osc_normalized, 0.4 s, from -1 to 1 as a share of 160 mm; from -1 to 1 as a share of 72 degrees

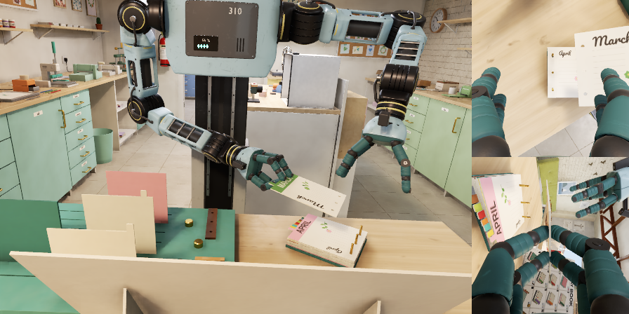R 333 174 135, 61 78 -12, 0 15 99, 0, tips 18 -6 129, 19 5 130, -19 5 130, -19 -6 130. L 426 348 180, 36 -23 -91, -54 -84 0, 112, tips 18 66 131, 19 -66 131, -19 -66 131, -19 66 131. Base. Camera 1062 40 441, -94 2 -33, 0 100 4

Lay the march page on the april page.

[0.114, 0.231, -0.158, 0.024, 0.018, -0.030, 1.00, 0.000, 0.000, 0.000, 0.000, 0.000, 0.000, 0.000, 0.000, 0.000, 0.000, 0.000, 0.000, 0.002, 0.000, -0.001, 0.000, 0.000, 0.000, -1.00, 0.000, 0.000, 0.000, 0.000, 0.000, 0.000, 0.000, 0.000, 0.000, 0.000, 0.000, 0.000, 0.000, 0.000, 0.000]
